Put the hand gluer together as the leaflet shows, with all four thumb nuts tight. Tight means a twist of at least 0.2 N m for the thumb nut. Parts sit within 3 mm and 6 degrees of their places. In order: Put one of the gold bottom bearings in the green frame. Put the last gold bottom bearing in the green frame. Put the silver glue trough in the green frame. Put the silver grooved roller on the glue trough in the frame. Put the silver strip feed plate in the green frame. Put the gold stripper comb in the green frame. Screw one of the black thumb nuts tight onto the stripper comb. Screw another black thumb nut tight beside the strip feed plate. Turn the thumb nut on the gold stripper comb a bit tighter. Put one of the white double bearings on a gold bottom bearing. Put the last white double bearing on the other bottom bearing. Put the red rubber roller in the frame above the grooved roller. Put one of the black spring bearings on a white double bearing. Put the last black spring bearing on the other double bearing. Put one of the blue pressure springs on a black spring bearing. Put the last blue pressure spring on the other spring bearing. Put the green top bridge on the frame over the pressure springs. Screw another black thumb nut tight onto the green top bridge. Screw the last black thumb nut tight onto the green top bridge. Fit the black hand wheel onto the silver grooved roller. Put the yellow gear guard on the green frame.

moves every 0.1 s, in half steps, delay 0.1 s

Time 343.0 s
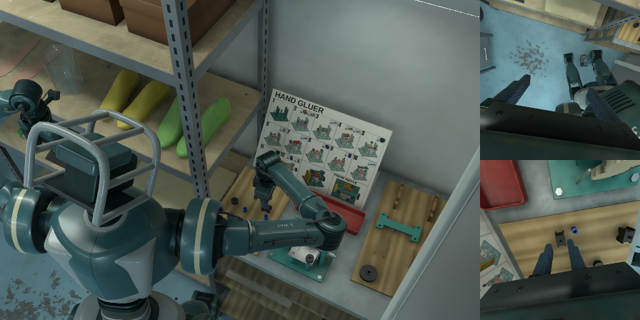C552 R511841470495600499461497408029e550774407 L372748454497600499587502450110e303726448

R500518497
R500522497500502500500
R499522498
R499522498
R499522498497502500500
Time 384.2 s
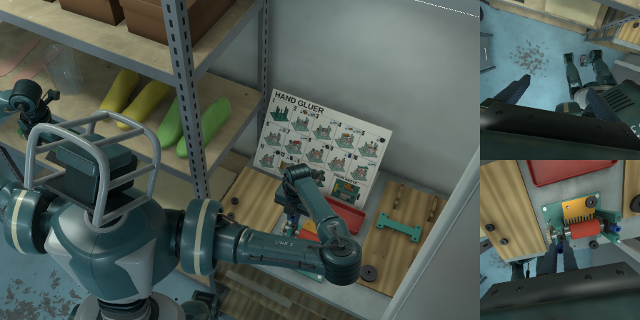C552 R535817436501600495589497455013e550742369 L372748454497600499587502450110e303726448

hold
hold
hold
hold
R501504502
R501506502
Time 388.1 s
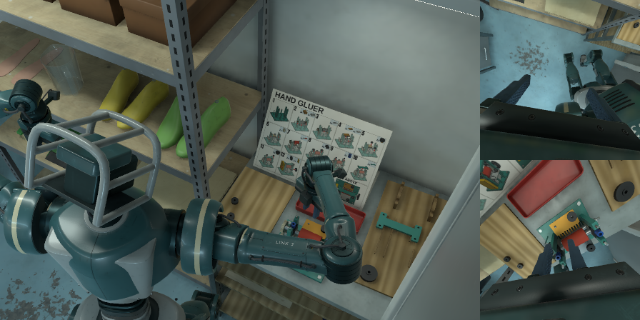C552 R549811441499600495561497421036e550744371 L372748454497600499587502450110e303726448

R543502511500536500503
R543504511500534500500
R544504510500534500500
R546512509499536498500
R546520509500536497504
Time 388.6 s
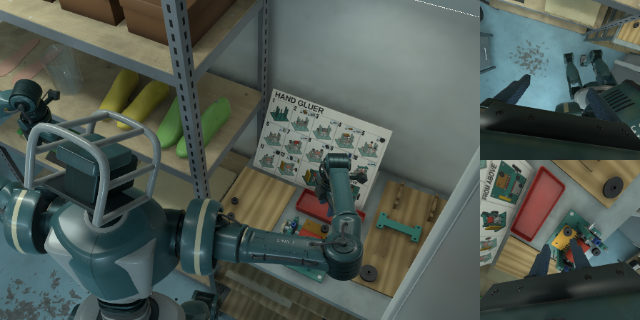C552 R561813444497600495528496404042e552746374 L372748454497600499587502450110e303726448

R551530509502536499500
R556536509500534500500
R560538508500534500500
R560538508499536498503
R560538511500536497500
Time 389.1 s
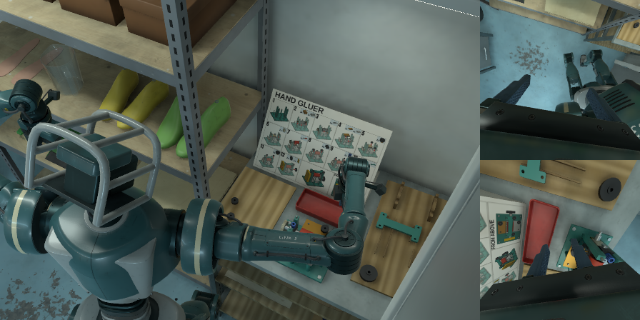C552 R574822447496600496498496400046e553751381 L372748454497600499587502450110e303726448

R558538512502534499500
R557538510500534500500
R559540509500536500504
R560538511500536497500
R558536512500534497500
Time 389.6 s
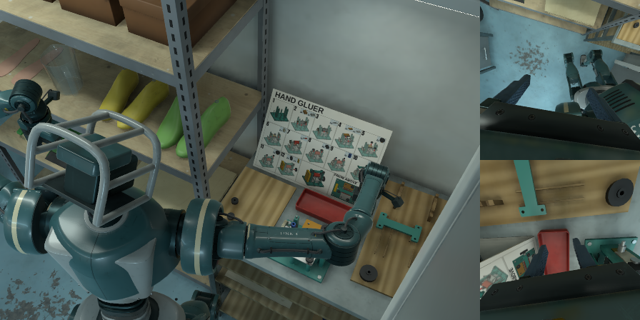C552 R591834451495600498462496408050e554761391 L372748454497600499587502450110e303726448

R547528510502526499500
R533520508500518500500
R518510504499510498500
Re499496506
hold
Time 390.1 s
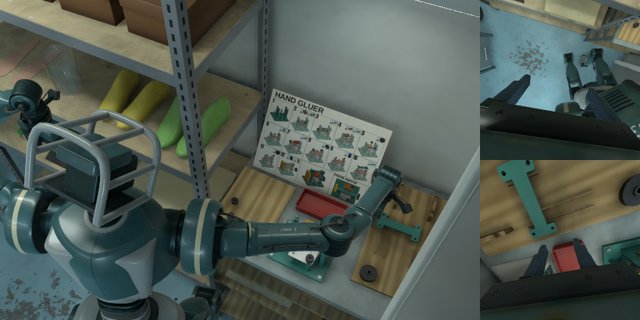C552 R597838452495600498451496413050e553766399 L372748454497600499587502450110e303726448

hold
hold
hold
B498496502
B495490505
B492482508
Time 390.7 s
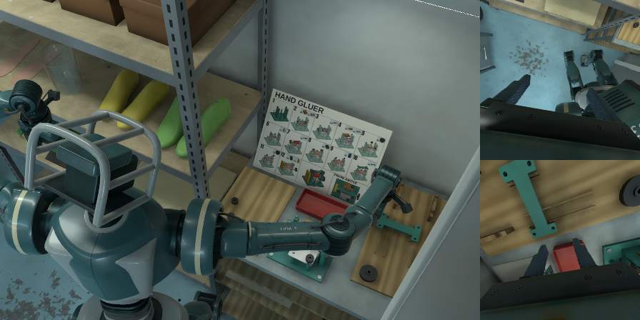C552 R598837453495600499452496412050e555766398 L373749453497600499587502451110e304726446

B489476510
B486471513
R502500499 B484468515
B484467515
B485467514
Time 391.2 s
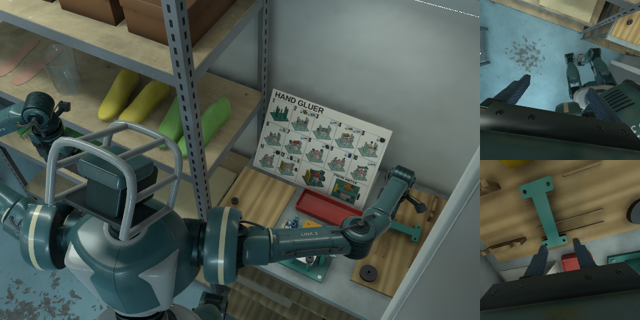C552 R611837452495600498457496410050e568766396 L387748439497600499590502456110e316726431

B486470513
B488474512
B491479510
B494486507
B497494503
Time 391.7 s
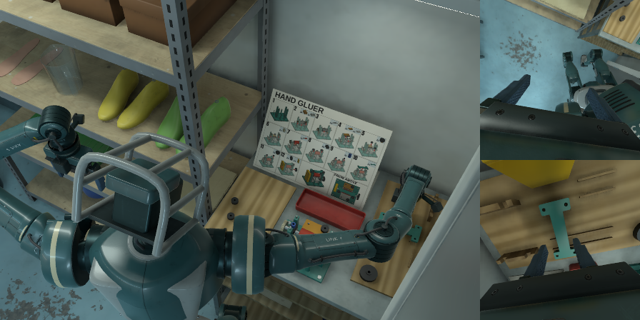C552 R619838452495600498460496409050e580766394 L396748432497600499591502459110e327726419

hold
hold
hold
hold
hold
hold
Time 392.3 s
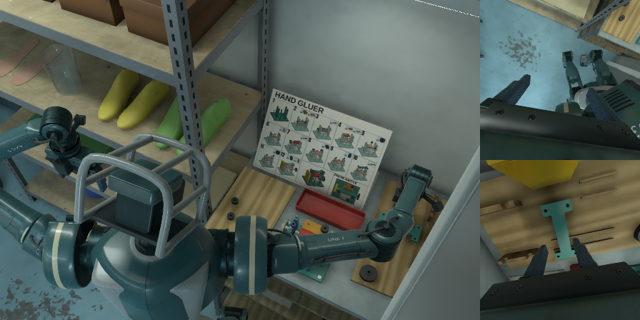C552 R619838452495600498460496408050e580766394 L395748432497600499591502459110e327726419

R500502500500500500503
R502506499
R500510497500500500497
R500510497
R500510497500500500497
R500510497500500500497
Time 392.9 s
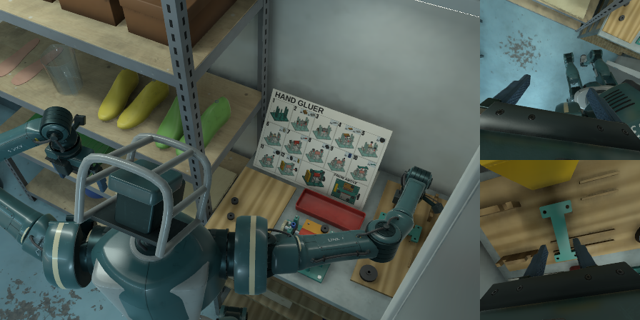C552 R619839451495600498460496408048e580766394 L395748432497600499591502459110e327726419

R500510497500500500497
R502512496
R502512496500502500497
R500510497
R500510497
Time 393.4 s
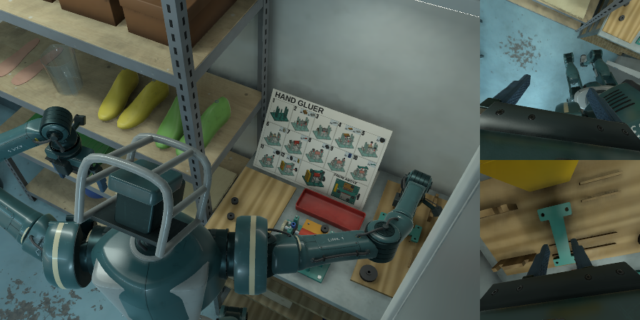C552 R619842451495600498459496409042e580767394 L395748432497600499591502459110e327726419

R499512496
R501512494
R502510496
R502510499
R500512500
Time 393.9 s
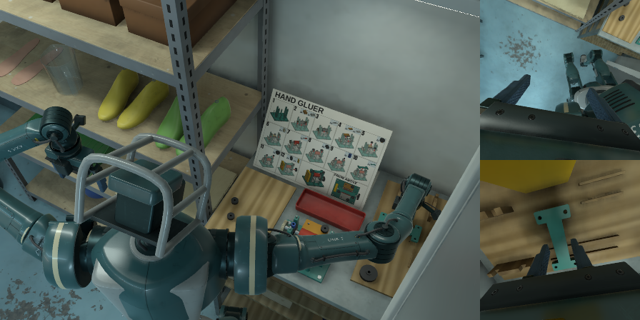C552 R620845450495600498459496409042e580768395 L395748432497600499591502459110e327726419

R500512500
R500512500
R500512500
R500512500
R502512499502500499500
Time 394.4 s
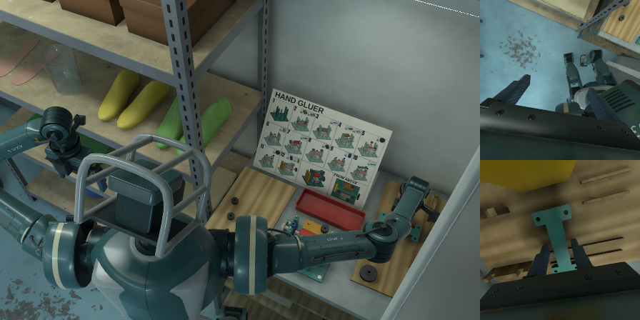C552 R620849450495600498459496409042e579770396 L395748432497600499591502459110e327726419

R502510499
hold
hold
R498500501500500500460
R500500500500500500460
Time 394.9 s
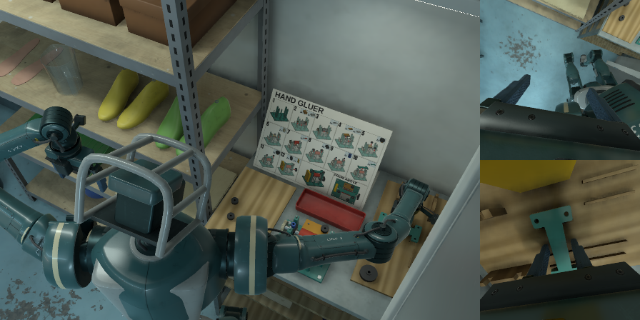C552 R620850449496600499459497409041e579770396 L395748432497600499591502459110e327726419

R500500500500500500460
hold
hold
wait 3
R500490500
R500480500
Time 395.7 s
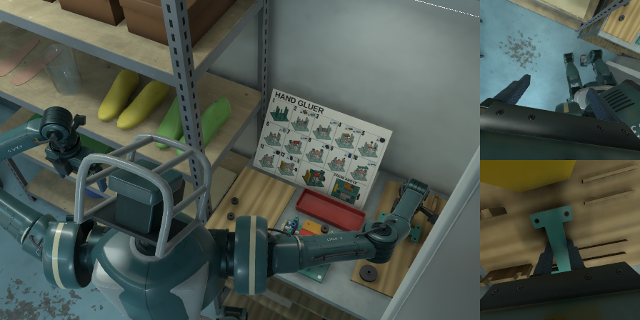C552 R620850449496600499459497409027e580770395 L395748432497600499591502459110e327726419

R501468502
R501460502
R502458499
R500460500
R500466500
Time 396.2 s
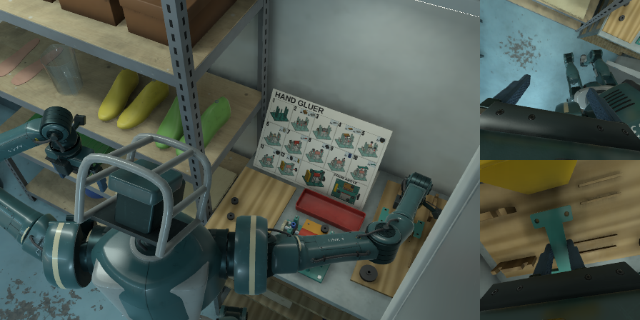C552 R620841450496600499459497409027e581766392 L395748432497600499591502459110e327726419

R499476498
R499488498
hold
hold
B500501500
B502504498
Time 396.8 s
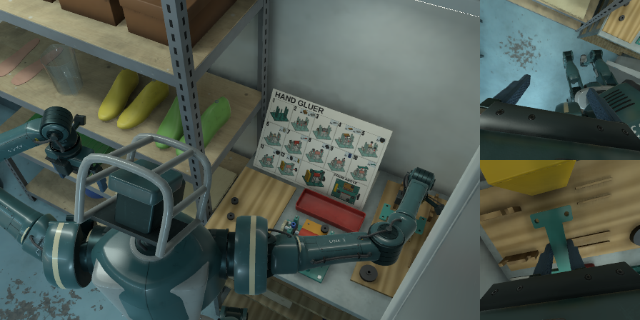C552 R620837449496600499459497409027e581764391 L395748432497600499591502459110e327726419

B505510495
B509518492
B512524489
B515529486
B516531485
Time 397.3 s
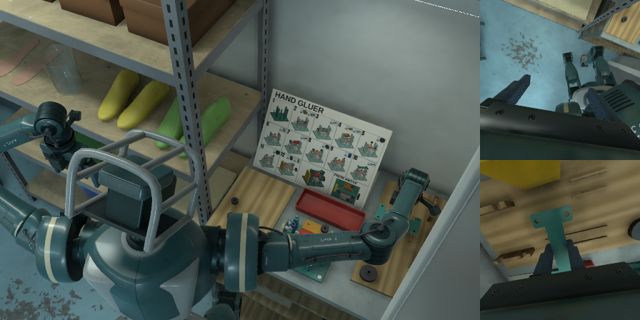C552 R614837449496600499456497410027e572764392 L389748438497600499590502457110e319726428

B517532485
R500498500 B516532485
B515530486
B513526488
B510520490
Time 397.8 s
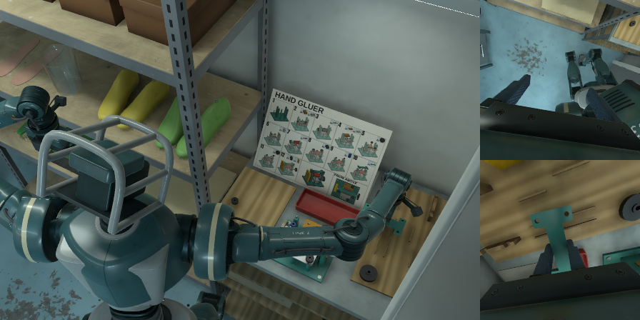C552 R601836449496600499451497413027e557764395 L376748451497600499587502452110e306726445

B507513493
hold
hold
hold
hold
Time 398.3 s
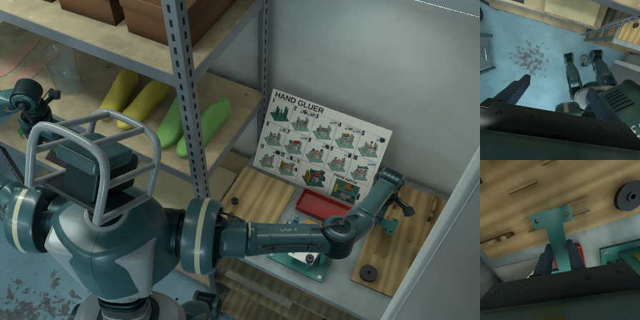C552 R598837449496600499450497413027e554764395 L373748454497600499587502450110e304726448

hold
hold
hold
R494486495
R486470491
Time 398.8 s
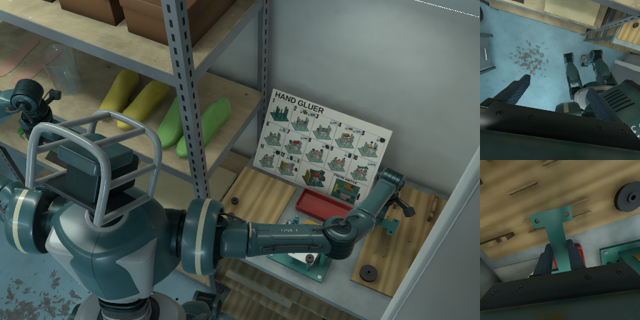C552 R598836449496600499450497413027e554763394 L373748454497600499587502450110e304726448

R480454483
R473442477
R469436475
R463438477
R450450479
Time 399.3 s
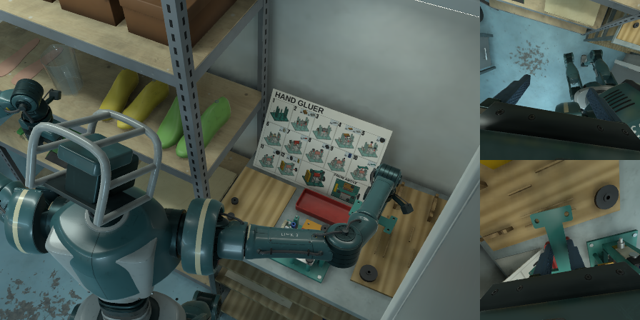C552 R591823444496600499450498413027e554753382 L373748454497600499587502450110e304726448

R437464482500496503500
R431472484
R431474484500496500500
R431476484500496500500
R429476485501496502500
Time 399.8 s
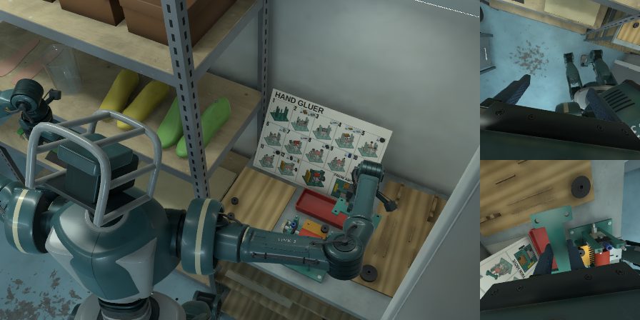C552 R574813439496600499453498412027e551743371 L373748454497600499587502450110e304726448

R429478485500496503500
R431480484498496501500e486484471
R430492482
R430504482
R430510479
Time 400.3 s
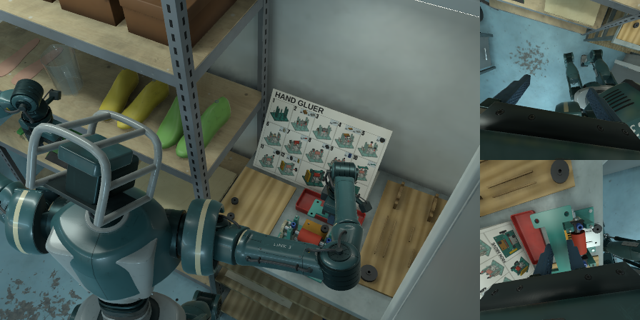C552 R553809434496600499455497411027e547738363 L373748454497600499587502450110e304727448

R436512477501500502500
R458520484
R485528493
R498520501
hold
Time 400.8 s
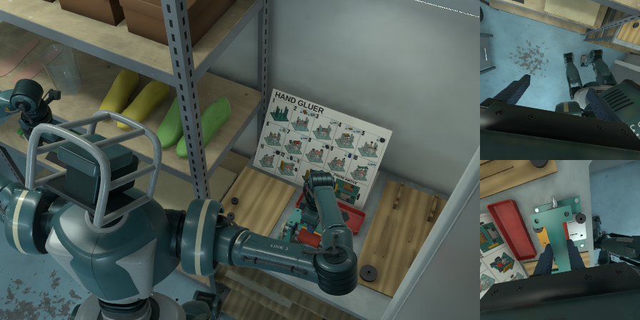C552 R544815430495600499455497411027e546736361 L373748454497600499587502450110e304727448

R500498500
hold
R500500500
R499504498
R496506495
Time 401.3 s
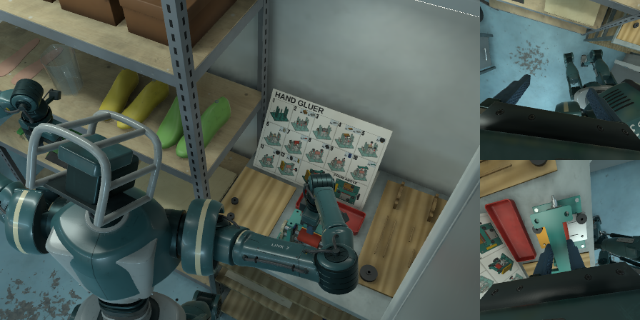C552 R544815430495600499455497411027e546736361 L373748454497600499587502450110e304727448

hold
hold
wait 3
R500500500
R500504500
R500506500
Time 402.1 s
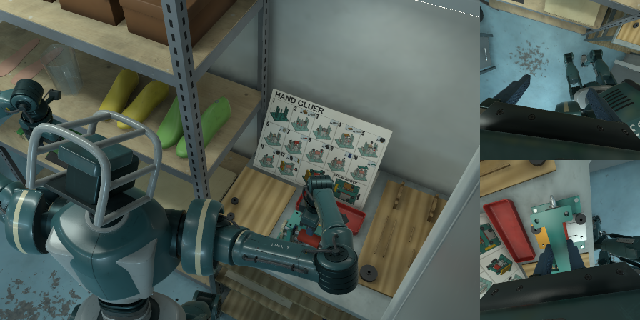C552 R543816430495600499455497411027e545735361 L373748454497600499587502450110e304727448

R500506500
R500504500
R502504499
R502504499
R500504500
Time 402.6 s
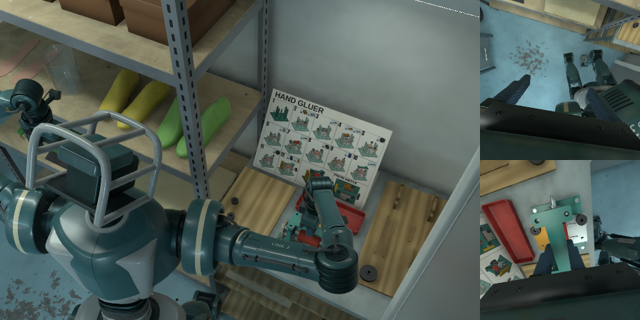C552 R544817430495600499455497411027e546736362 L373748454497600499587502450110e304727448

R500504503
hold
R500502500
R500504500500500497500
R500506500
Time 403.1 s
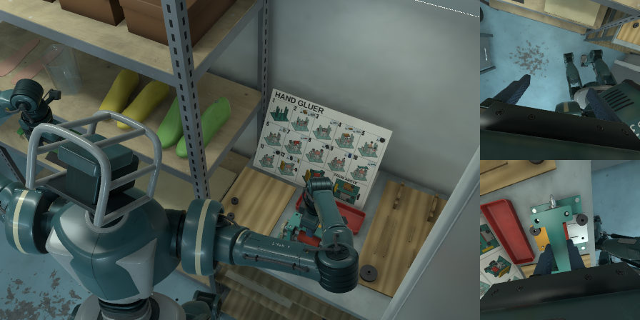C552 R543819430496600499455498411027e546736362 L373748454497600499587502450110e304727448

R500504500500500500500
R500504500
R500504500
R500504500
R500504500
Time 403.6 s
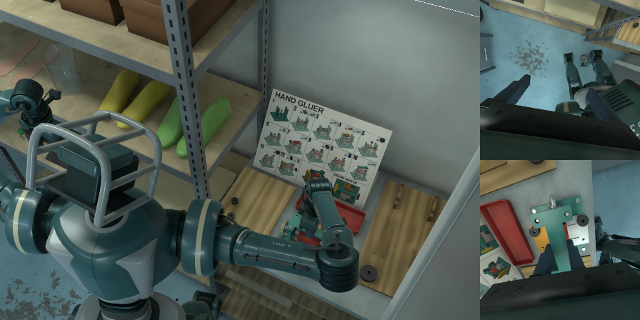C552 R543820430496600499455498411027e546736363 L373748454497600499587502450110e304727448

R500504500
R500504500
R500504500
hold
hold
R500500500
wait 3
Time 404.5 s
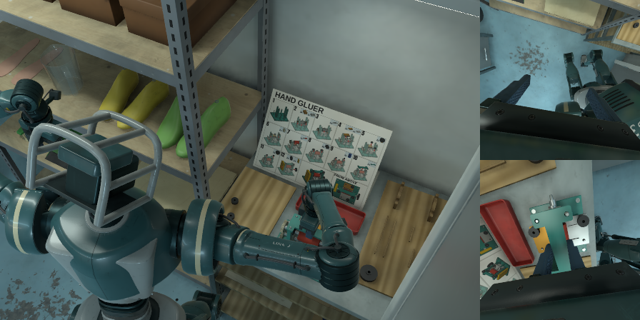C552 R543821430496600499455498411027e546736363 L373748454497600499587502450110e304727448

R500500500500500500515
R500502500500500500512
hold
hold
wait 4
R499482498
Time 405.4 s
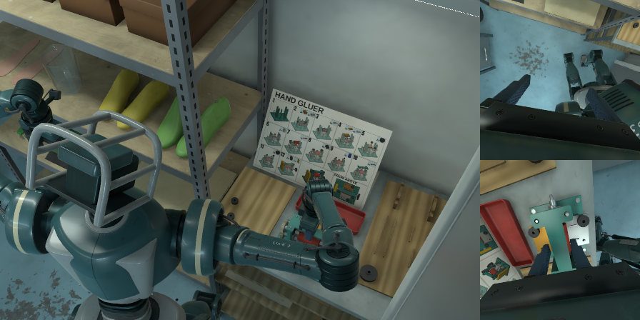C552 R543821430496600499455497411039e546736363 L373748454497600499587502450110e304727448

R499466498
R494458502500492500500
R487458509500484500500
R476470515498476501500
R470486517498468501500
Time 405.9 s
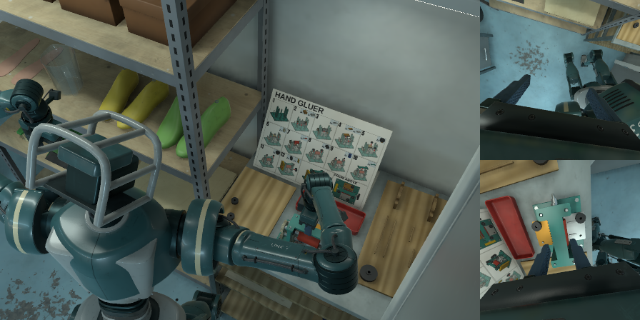C552 R542812431496600499462498407039e546735361 L373748454497600499587502450110e304727448

R466492518498464501500
R466492518500462500500
R463498520500464500500
R459502522500464500500
R458504523500464500500
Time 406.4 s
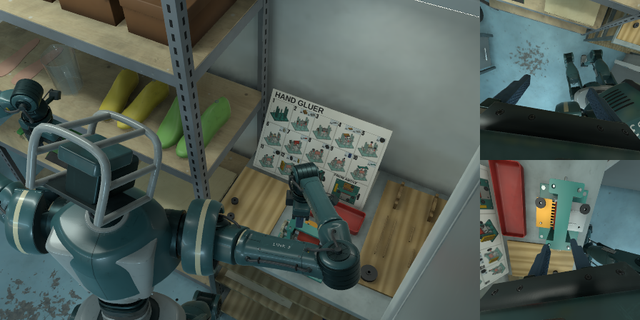C552 R533810435497600497495497400039e549740367 L373748454497600499587502450110e304727448

R456506525500464500500
R457506522500464500500
R455506523500464503500
R455506523498464501500
R458506523500464500500
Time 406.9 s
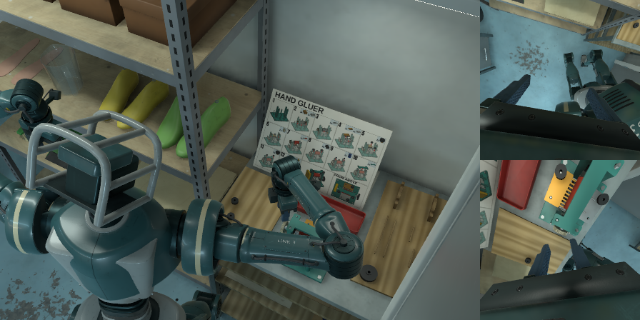C552 R522811441497600496530497405039e553749378 L373748454497600499587502450110e304727448

R458504523500464500500
R455506523501464502500
R451516524501464502500
R446528527500464500500
R442536530500464500500
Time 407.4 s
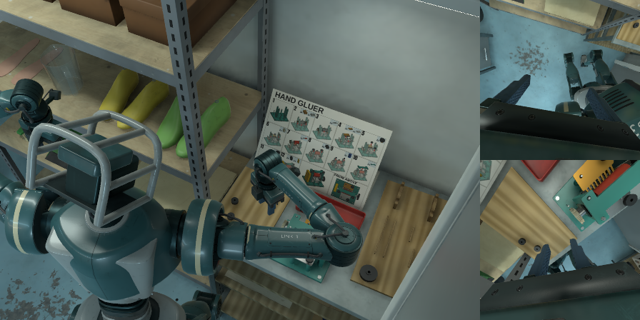C552 R509815448499600495563497423039e554762393 L373748454497600499587502450110e304727448

R442542530500464500500e488556568
R441544528500464500500
R441546528500464500500
R444550529500468500500
R450550527501474502500
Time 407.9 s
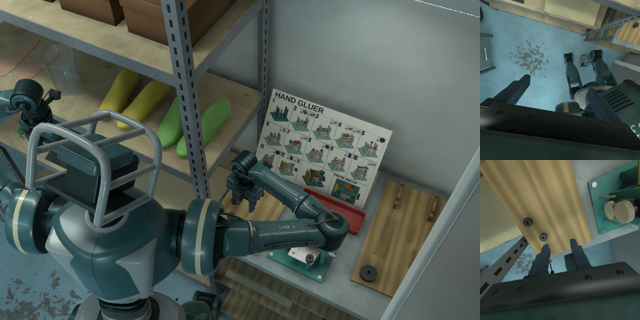C552 R495826456501600494584496445039e549778411 L373748454497600499587502450110e304726448

R457556522503484500500
R463562517502492499500
R478556511500496500500
R494542505
R500522500
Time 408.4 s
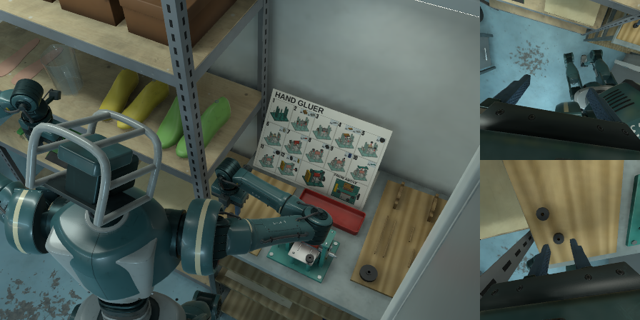C552 R487841461501600495589496455039e543787417 L373748454497600499587502450110e304726448

hold
R500500500
hold
hold
R500504500
R500510500
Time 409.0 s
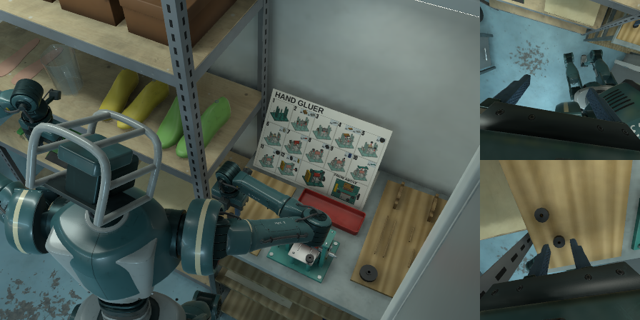C552 R487843461501600495589497455039e543787416 L373748454497600499587502450110e304726448

R497512500
R497512500
R498510501
R500510500502502499500
R500512500
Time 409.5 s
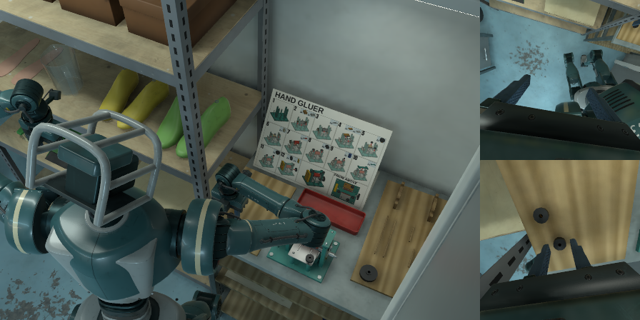C552 R486846461501600496589497455039e542789416 L373748454497600499587502450110e304726448

R500512500
R500512500
R500512500
R500510500
R500506500
